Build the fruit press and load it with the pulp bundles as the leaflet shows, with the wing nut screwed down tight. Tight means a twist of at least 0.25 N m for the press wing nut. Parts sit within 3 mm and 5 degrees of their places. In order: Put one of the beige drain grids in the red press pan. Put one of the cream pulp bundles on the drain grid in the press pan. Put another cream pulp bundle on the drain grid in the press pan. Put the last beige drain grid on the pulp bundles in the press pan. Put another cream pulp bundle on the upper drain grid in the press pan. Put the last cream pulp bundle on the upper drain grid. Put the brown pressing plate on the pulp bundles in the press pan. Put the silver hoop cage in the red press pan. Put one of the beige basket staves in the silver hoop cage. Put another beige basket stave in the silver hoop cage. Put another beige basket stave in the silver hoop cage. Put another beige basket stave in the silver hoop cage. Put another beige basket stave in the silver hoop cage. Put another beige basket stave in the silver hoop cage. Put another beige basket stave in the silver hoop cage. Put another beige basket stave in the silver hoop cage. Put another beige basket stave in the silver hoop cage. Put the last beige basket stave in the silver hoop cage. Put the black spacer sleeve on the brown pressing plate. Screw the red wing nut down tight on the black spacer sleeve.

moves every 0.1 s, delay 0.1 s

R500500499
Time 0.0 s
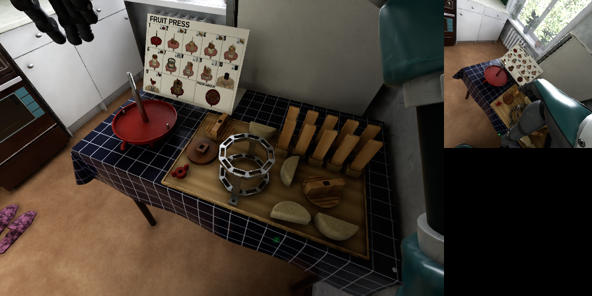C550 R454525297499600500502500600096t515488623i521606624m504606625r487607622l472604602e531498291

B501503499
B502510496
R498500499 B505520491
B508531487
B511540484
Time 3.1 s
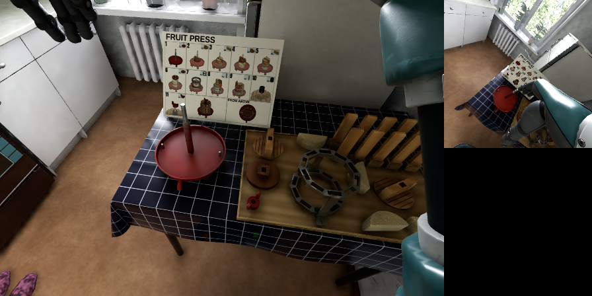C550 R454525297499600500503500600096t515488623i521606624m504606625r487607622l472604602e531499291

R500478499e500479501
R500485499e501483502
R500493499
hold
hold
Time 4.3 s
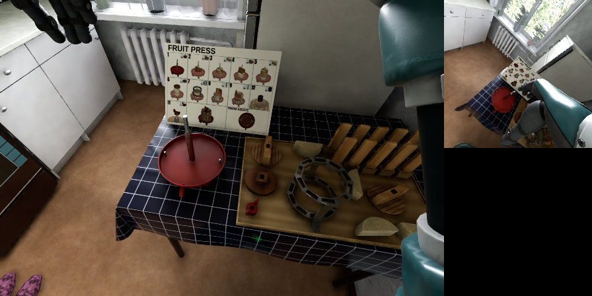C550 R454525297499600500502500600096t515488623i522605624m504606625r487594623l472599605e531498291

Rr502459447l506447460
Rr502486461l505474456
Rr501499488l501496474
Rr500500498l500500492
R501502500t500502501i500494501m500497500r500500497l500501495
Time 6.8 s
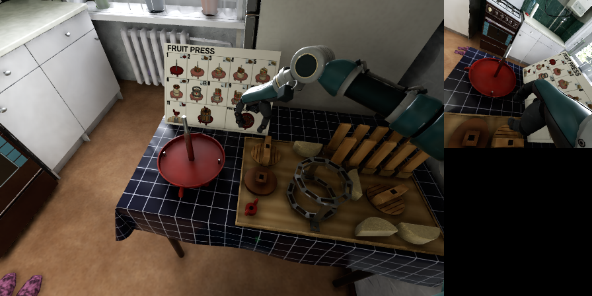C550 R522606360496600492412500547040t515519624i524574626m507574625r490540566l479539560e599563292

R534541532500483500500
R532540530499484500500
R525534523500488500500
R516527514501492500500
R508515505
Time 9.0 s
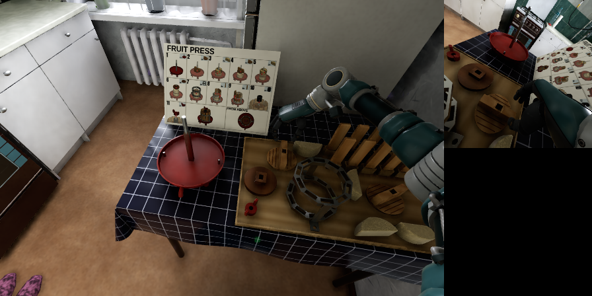C550 R553629370498600491402500521040t515519624i524574626m507574625r490540566l479539560e593574294

hold
hold
R500511499500499500500t500502500i500496500m500497500
R500523500t500508500i500491500m500491500
R499528500t500512500i500487500m500488500
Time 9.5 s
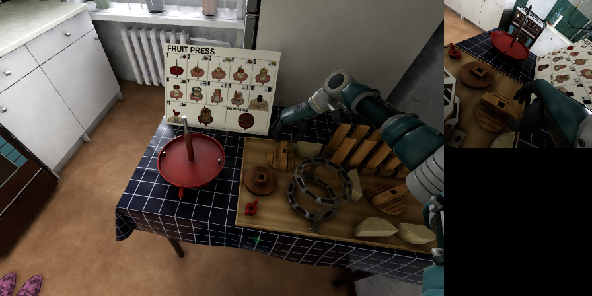C550 R554633370498600491402500521037t515520624i524572626m507572625r490540566l479539560e594575293

R498524500500500499500t500511500i500494500m500489500
R499514499t500505501i500494500m500494500
Rt500498500i500498500m499499500
Rt501509497i499493498m499495497r500500498l500500499
Rt502519493i498490496m499491495r500500497l500500497
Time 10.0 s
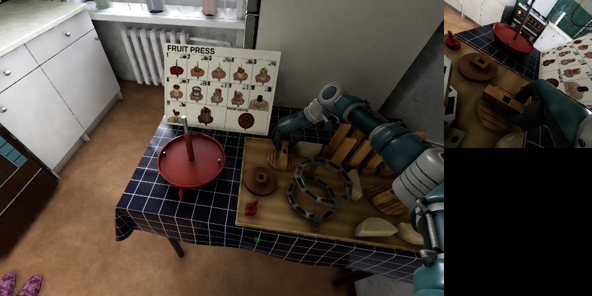C550 R554641370498600491402500521018t515528625i524562626m506562626r490540566l479539560e591579294

Rt502523492i498489496m500490496
Rt502523492i498489496m500490496r500500497l500500497
R498496499t502524491i498488496r500500497
R498485499r500500497l501500498
R497472498500502500500t502523492i498489496r500500497l501501498
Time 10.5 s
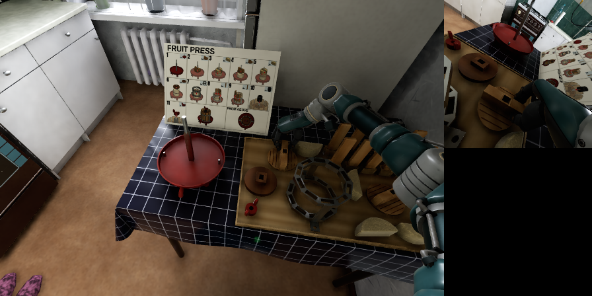C550 R554640370498600490402500521014t515531624i524561625m507561625r490540562l479539556e591579294

R490462496500508500500t502521492r500500497l500501498e514482495
R481458495500515500500t502520493i498490496m499491496l500500498
R469458492500523500500t502518494m499492497r500501498l500500498
R461461490499530500500i499491497l500501498
R458463489499532500500t501517494r499501498
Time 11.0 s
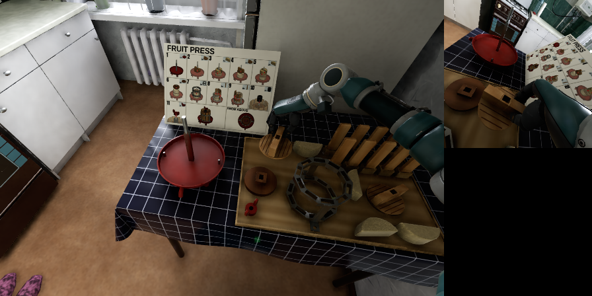C550 R544620368496600491411500546015t515531624i523561625m506561625r491540558l479540553e599571289

R459464490500532500500r499501499l500501499
R459465490500532500500l500501499e500475503
R460466490500532501500e494474508
R458465490500532501500t501519493r500502499
R457463490500534500500
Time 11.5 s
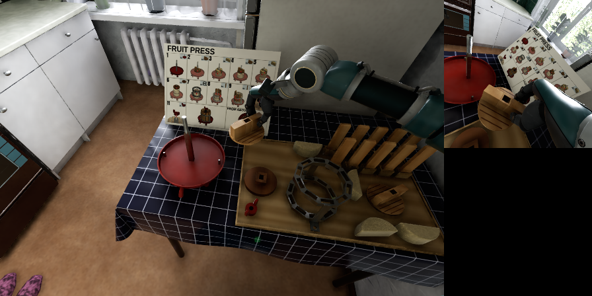C550 R522602363491599495452500588015t515531624i524561625m506561625r490541557l478542551e602558289

R456462490500535500500
R456462490500534500500
R462467490500530500500
R470475492500524500500i498489497m499491496
R482485495500515500500
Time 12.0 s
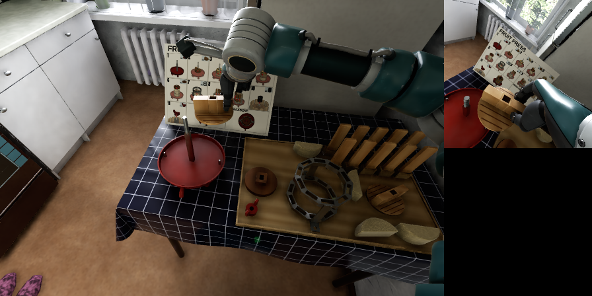C550 R501583358489599501508500600015t515531623i524561625m506561625r490543556l478542551e584545302

R492493497e488492504
hold
hold
Rt502518494i499490496
R498500499500500500500
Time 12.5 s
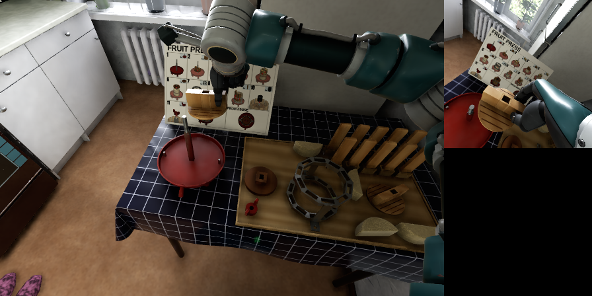C550 R498580357489599502517500599015t515531623i523561626m506561625r490543556l478542551e578541305

R495500498
R483502494502500501500
R470505490504500502500
R464506488505500503500
R467506489504500503500
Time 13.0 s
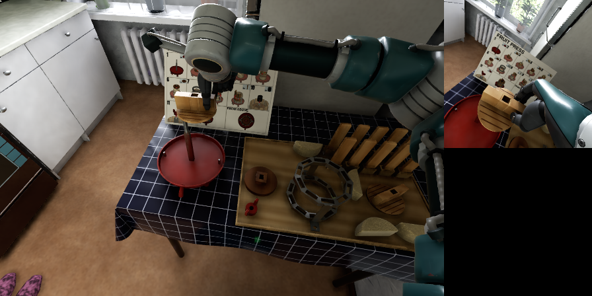C550 R489582355487599506517497599015t515531624i524561625m506561625r490543556l478542551e573541307

R481505493
R494506497e497500501
R500508499
R500509499
R499506499
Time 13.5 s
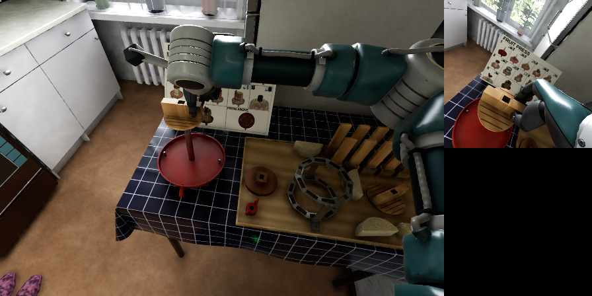C550 R483585353485599508517495598015t515531624i524561625m506561625r490543556l478542551e568542309

R498502499
hold
hold
R499512499
R499524499
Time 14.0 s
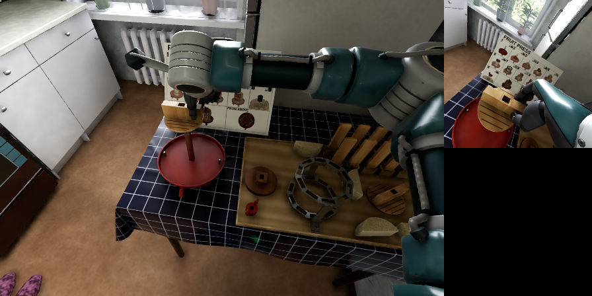C550 R483587353485599508517494598015t515531624i524561625m506561625r490543556l478542551e568543309

R500531499
R500530499
R499527499e500513501
R499524499501500500500
R499528499
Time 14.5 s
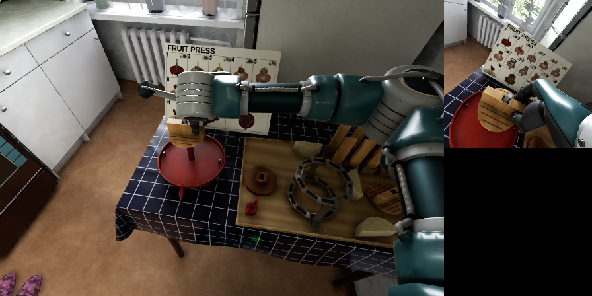C550 R483603353485599508517495598015t515531624i524560625m506561625r490543556l478542551e568551310

R499535499
R499539499e496519501
R499539499
R499537499
R499535499
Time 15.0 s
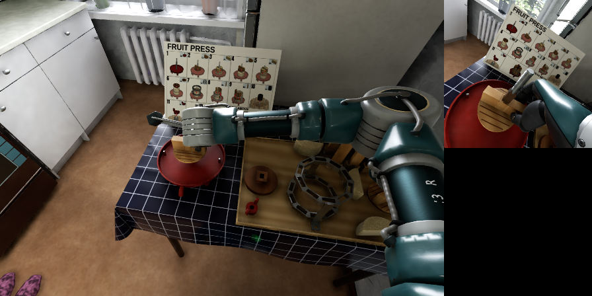C550 R483621353485599508517494598015t515531624i524560625m506561625r490543556l478542551e567560310

R499526499
R499515499
R499506499
hold
Rt503519494i498489496m500491496
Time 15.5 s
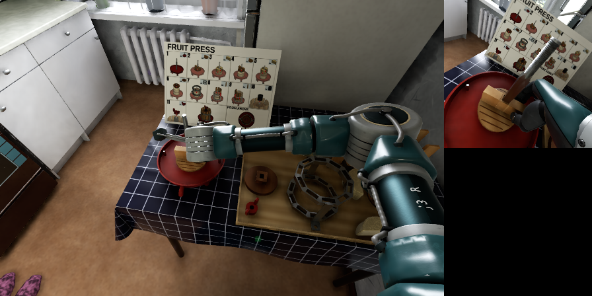C550 R483631353485598509517494598015t515531623i524561625m506561625r490543556l478542551e566567310

hold
Rt502515495i498492497m500493497
Rt501505499i499497499m500498499
R499501499t500499500i500501500m499500500
R499500499t500499500i501501500m500501500
Rt500498500i500502500m500502500
R499498499t500498500i500502500m500503500
R500494499t500495500i500507500m500507500r500499501l500499501
R503484498t500489500i500512500m500511500r500499502
R509475496t500485500i500516500m500515500r500498506l501498505
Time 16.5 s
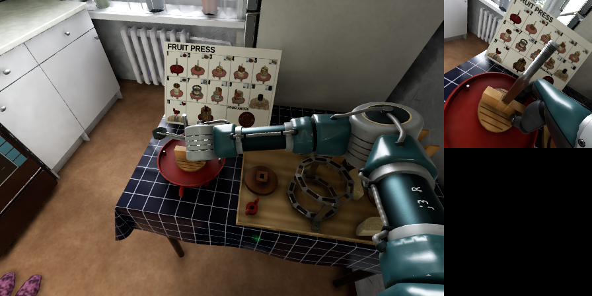C550 R483629353485599508517494598026t514526624i524567625m506567625r490542557l478541551e567567310

R523468492t501486500i500514500m500514500r500499504l500499503
R537467488l501499506e537477486
R547471485r500498503
R550477482499500499500r500498503l501499504
R554484479499500498500t500500501r500499503e550489466
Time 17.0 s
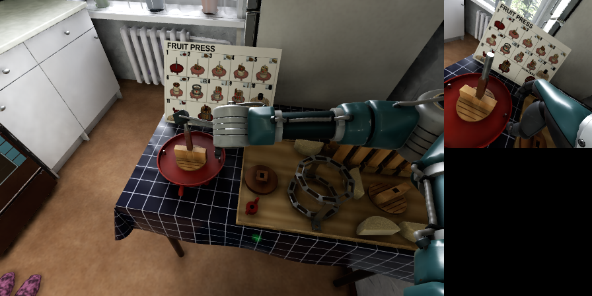C550 R501613348485598509517494598058t515510624i524583625m506583625r490540563l479539558e582557304

R557491477498500498500e551491459
R558497475498500498500r500501501e549496453
R558500474498500497500r500501501e546499448
R558501474r500501501e542501441
R559501474499501498500e539501434
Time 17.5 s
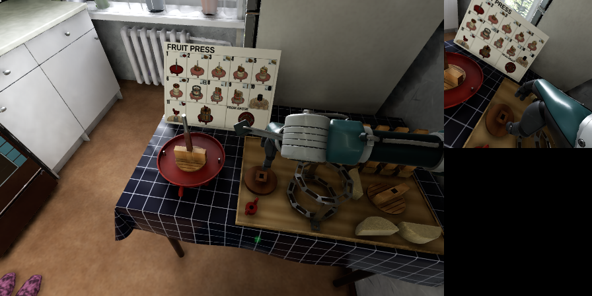C550 R532610335489599507517495598058t515510625i524583625m506583625r490540565l479539560e608555281

R559501474499501498500r500500501e533502429
R558500474498500497500
R558500474
R558501475499500498500
R558501475499500498500
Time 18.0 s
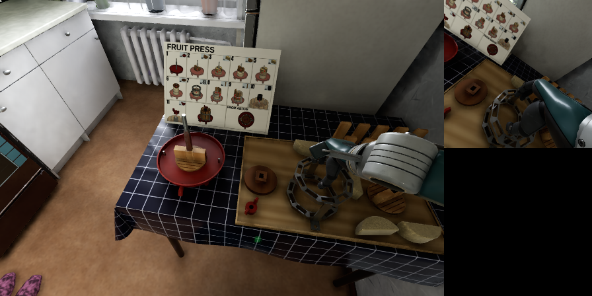C550 R564611322492600505517496598058t515510625i524583625m506583625r490540566l479539560e625556244

R558501475498500498500
R559501474498500498500
R559501474499500497500e488504441
R558500474499500497500e486504450
R558501475499500498500e486502457
